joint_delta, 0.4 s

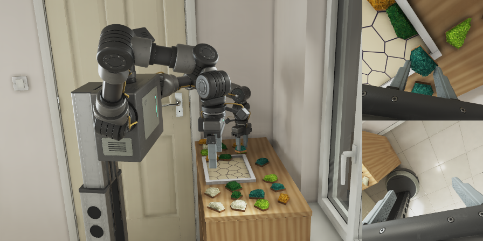R joints -18 143 17 105 -62 45 134, 449 -446 433, 0 0 -100, 0 -100 0, 110. L joints 80 68 -97 89 -73 -4 75, 458 540 79, 1 1 -100, 59 81 1, 45. Torso joints 761. Base. Camera 600 -1557 895, -21 93 -30, 98 20 -5

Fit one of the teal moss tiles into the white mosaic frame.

R499501500499500500500500 L475563498716499444430488 B500500500
